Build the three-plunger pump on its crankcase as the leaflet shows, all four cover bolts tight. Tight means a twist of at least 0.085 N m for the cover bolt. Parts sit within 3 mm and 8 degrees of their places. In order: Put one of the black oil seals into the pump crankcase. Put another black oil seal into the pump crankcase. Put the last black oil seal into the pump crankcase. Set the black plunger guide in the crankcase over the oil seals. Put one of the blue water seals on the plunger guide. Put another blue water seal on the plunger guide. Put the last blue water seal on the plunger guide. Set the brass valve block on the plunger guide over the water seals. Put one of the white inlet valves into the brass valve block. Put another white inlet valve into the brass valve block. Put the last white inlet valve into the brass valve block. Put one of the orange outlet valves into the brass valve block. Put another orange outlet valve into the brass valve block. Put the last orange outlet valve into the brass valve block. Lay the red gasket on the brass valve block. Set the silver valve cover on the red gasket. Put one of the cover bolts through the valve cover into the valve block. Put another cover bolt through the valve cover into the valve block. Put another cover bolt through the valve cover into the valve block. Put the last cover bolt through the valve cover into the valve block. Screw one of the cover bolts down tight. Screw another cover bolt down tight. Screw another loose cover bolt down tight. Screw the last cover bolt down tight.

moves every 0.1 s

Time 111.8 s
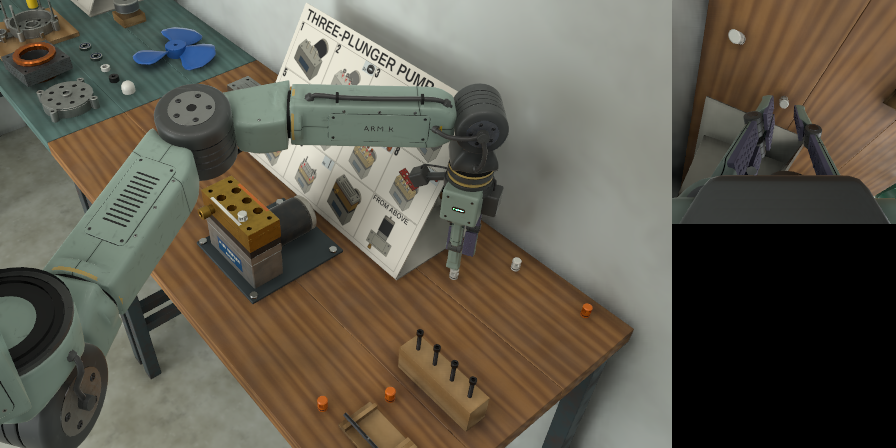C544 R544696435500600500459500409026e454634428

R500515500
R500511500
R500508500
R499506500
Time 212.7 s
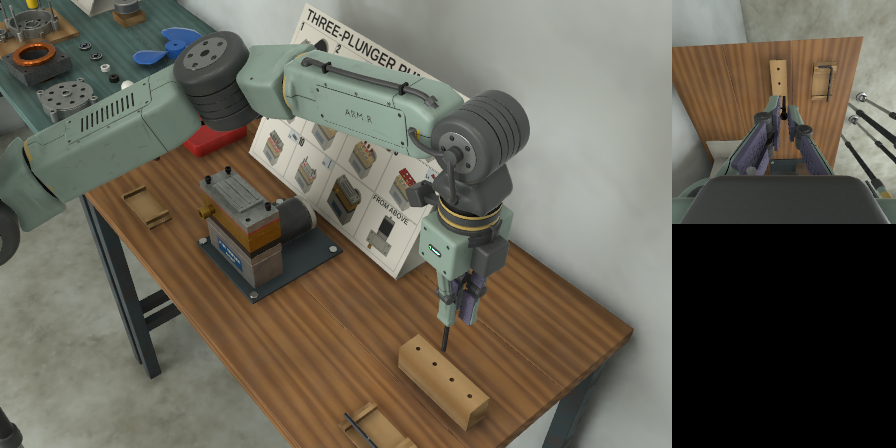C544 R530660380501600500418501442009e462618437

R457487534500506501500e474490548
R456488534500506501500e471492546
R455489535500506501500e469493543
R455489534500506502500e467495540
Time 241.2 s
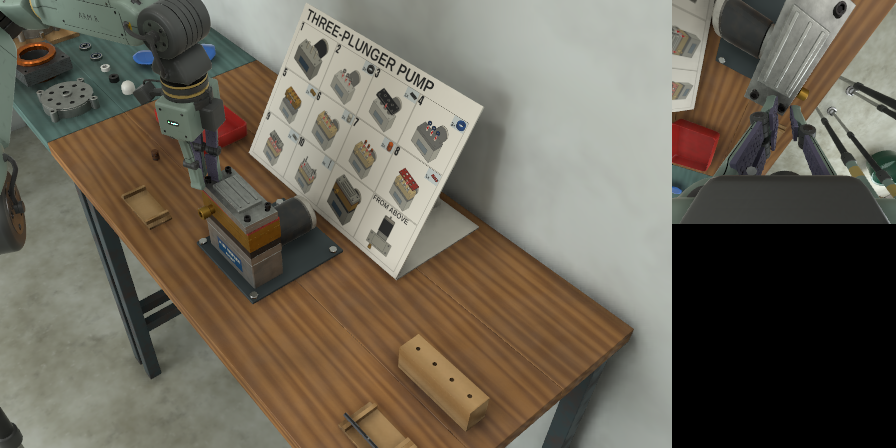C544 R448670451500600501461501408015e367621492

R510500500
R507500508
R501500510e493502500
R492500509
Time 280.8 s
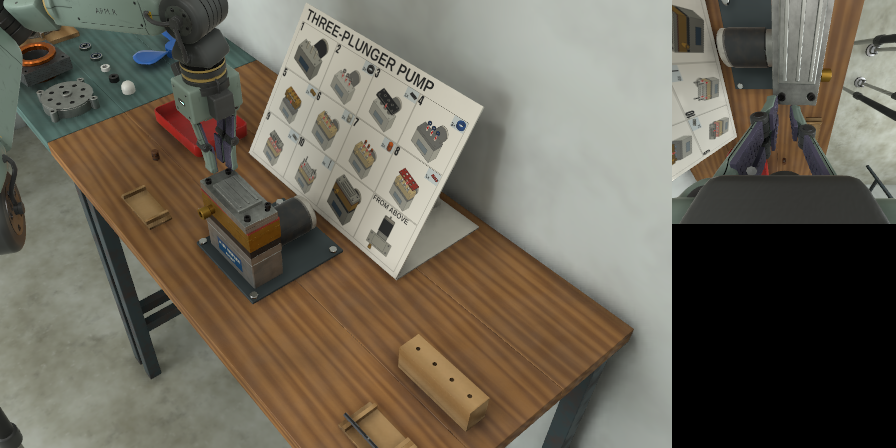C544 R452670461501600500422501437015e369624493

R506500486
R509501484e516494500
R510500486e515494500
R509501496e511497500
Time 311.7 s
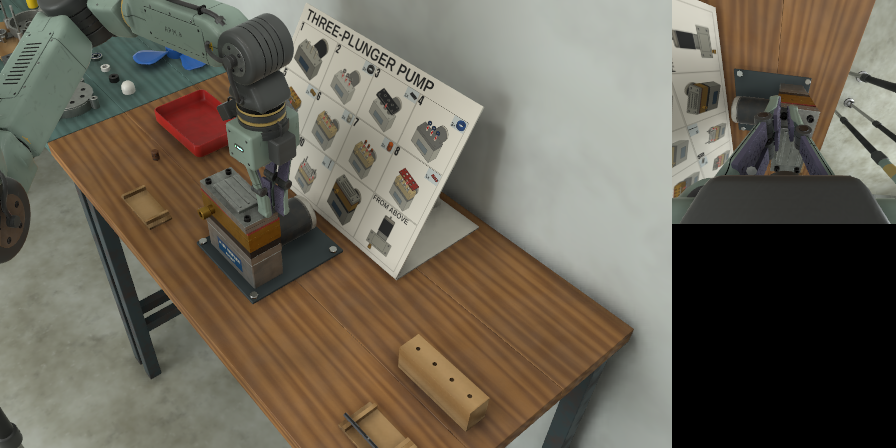C544 R474670435500600500428499430008e404621490

R500500500500508499500
hold
R501500501500502500500
hold
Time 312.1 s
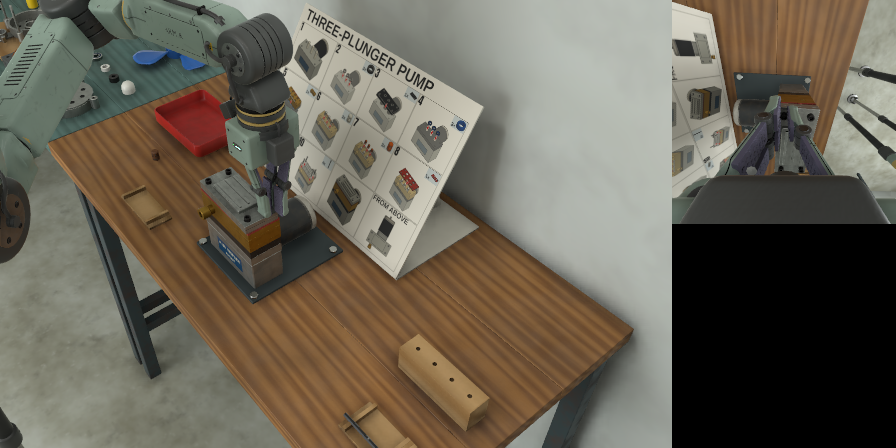C544 R474670435500600499425499434008e404622491

hold
R500500500501508500500
R500500500501516499500e501504501
R500500500500518499500
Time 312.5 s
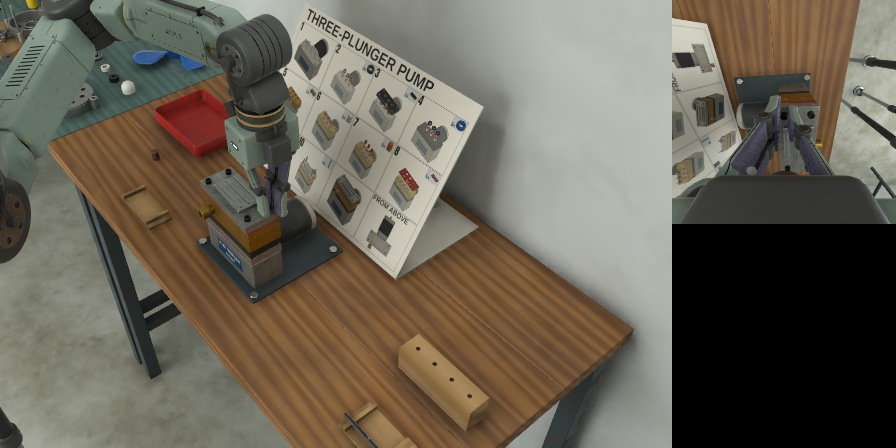C544 R474670435500600500417500445008e405623491

R500500501500515500500
R500500501500509500500
hold
hold
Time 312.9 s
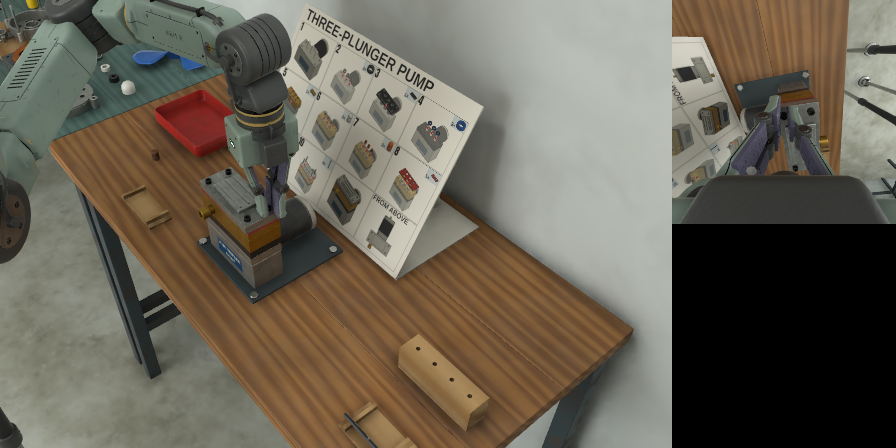C544 R474670435500600499412500453008e405625491

R500500500501509500500
R500500500501516500500
R500500500500517500500e502505501
R500500500500515500500
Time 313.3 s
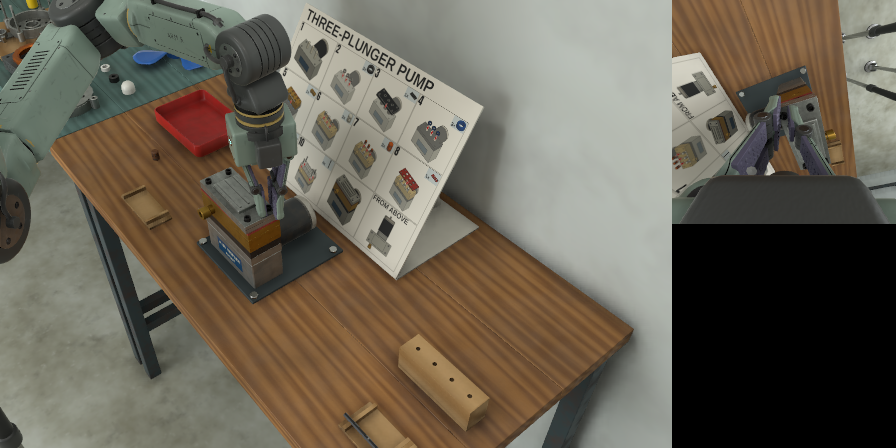C544 R473670435500600500404500471008e406627492

R500500501500509500500
hold
hold
R500500500500501499514
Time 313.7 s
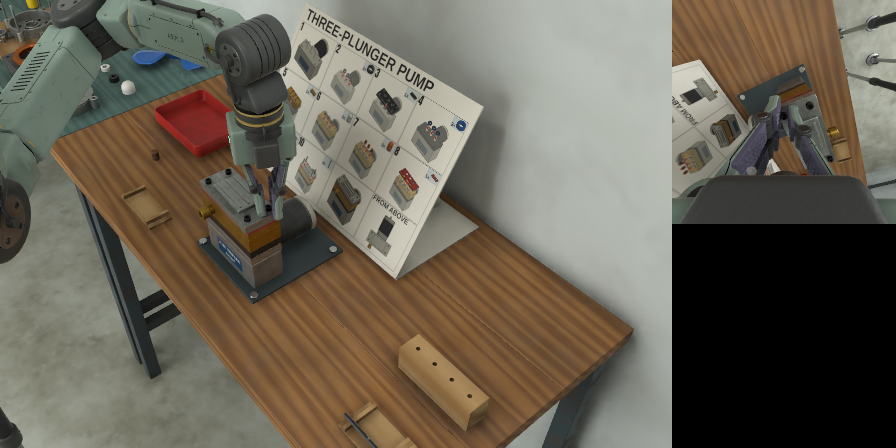C544 R473670435500600500403500476008e406628492

R500500500500501499507
hold
hold
R500498500
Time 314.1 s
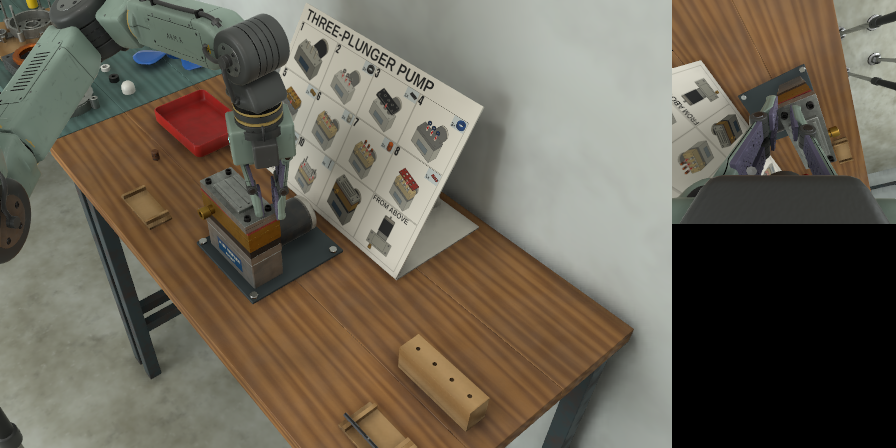C544 R473670435500600500403500476016e406628492

R499489500
R497480500500499500540
R491475501500494500540
R485474502500488501540e486481497
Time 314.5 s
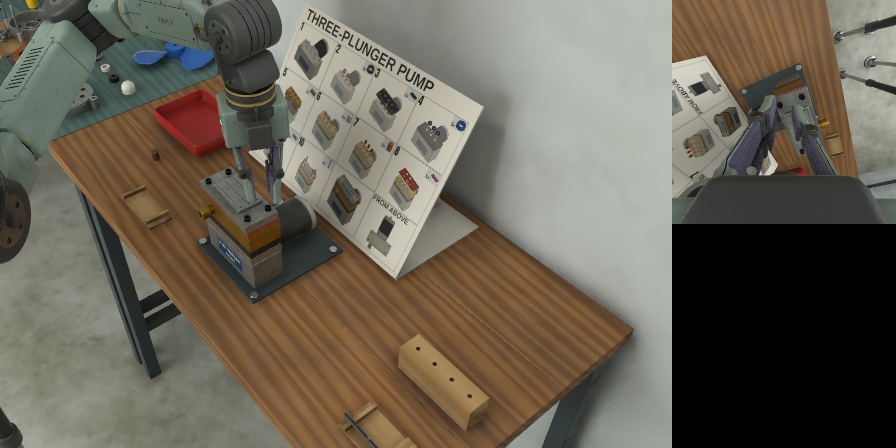C544 R471661435501600500404501471024e404625491

R481475501500485501540e481480498
R479477501500484500500e479482498
R478479501500484500500e477484498
R477479502500485500500e477485497
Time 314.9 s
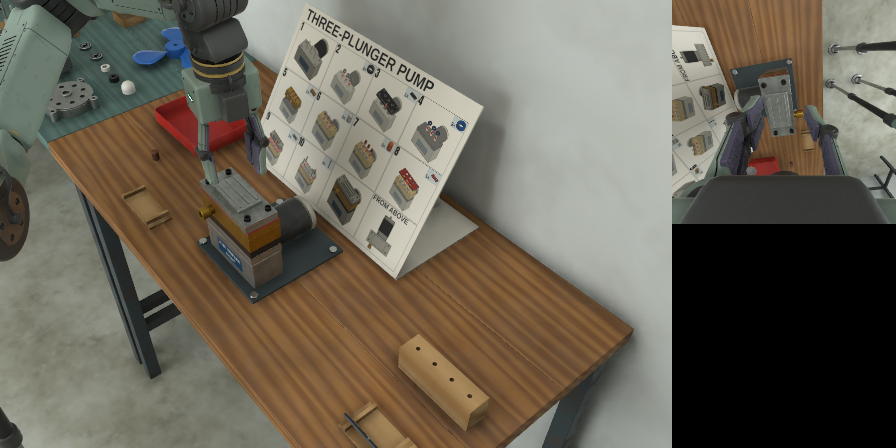C544 R462651435501600500414501449058e395617490

R477479502500486501500e477486497
R478482502500488501500
R481488502500493501500
R486495501
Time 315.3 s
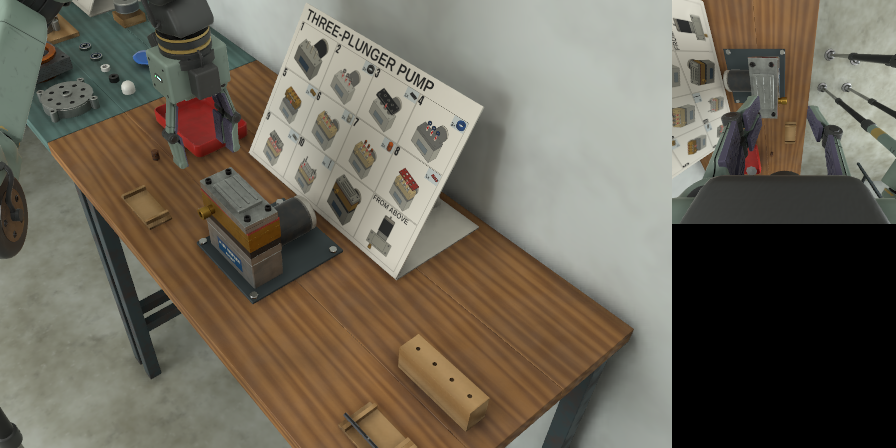C544 R453644436500600500422501437060e386612489

R492499500
hold
hold
hold
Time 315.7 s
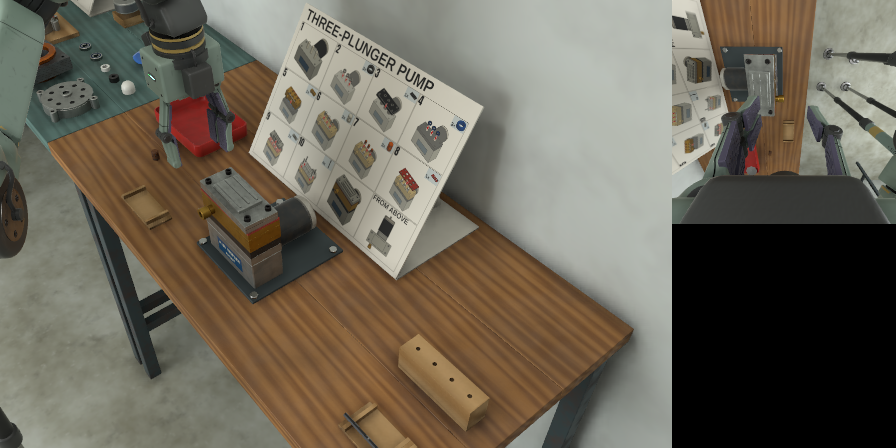C544 R451644436500600500422500437060e385613489

hold
hold
hold
hold
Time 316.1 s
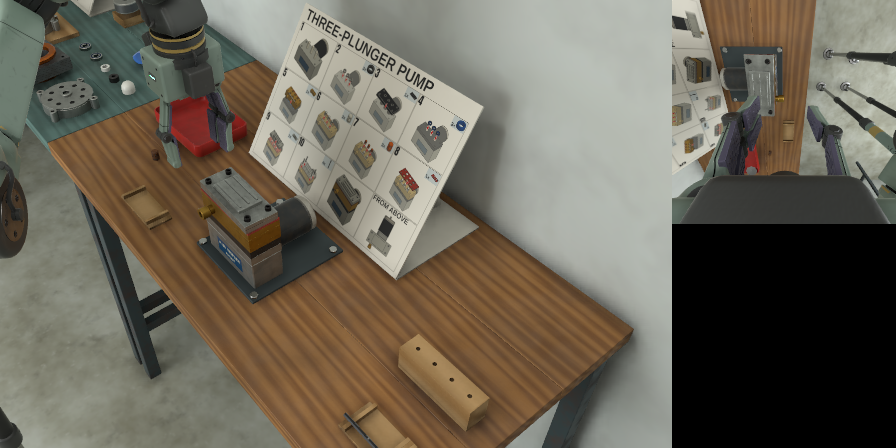C544 R451644436500600500422500437060e385612489

hold
hold
hold
hold
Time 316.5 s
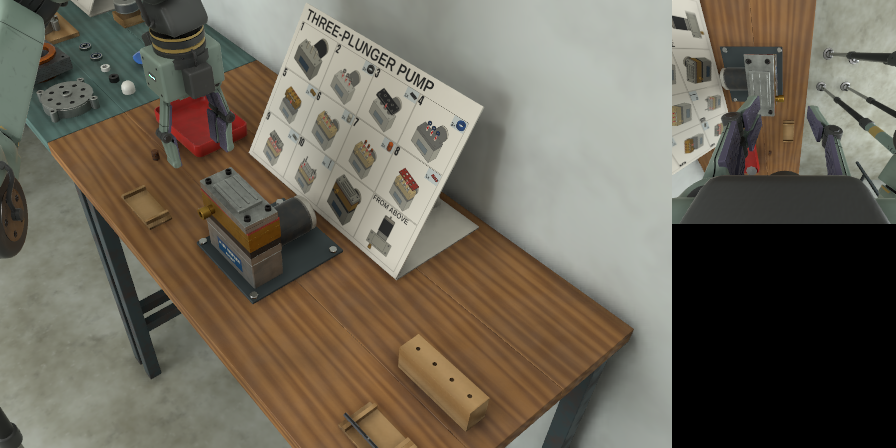C544 R451644436500600500422500437060e385612489

done
